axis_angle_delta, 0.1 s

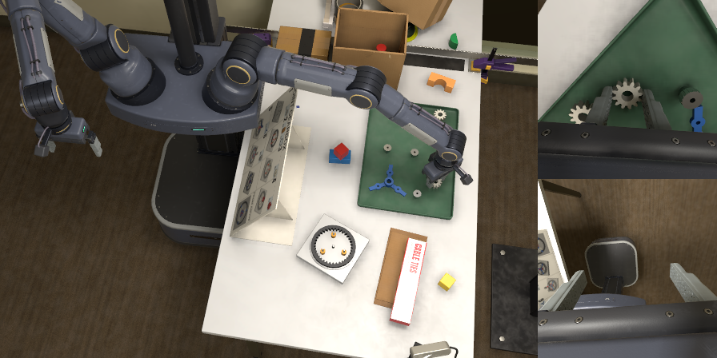R 409 -176 439, 0 0 -100, 0 -100 0, 110. L 186 791 25, 0 0 -100, 62 -79 0, 39. Base. Camera 1100 454 1792, -44 -9 -90, -13 99 -4

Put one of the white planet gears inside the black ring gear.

right position: 0.0 0.0 0.0; rotation: 0.72 -0.70 0.00 0.1
left position: 0.0 0.0 1.8; gripper: 2.9
base: 0.0 0.0 0.0
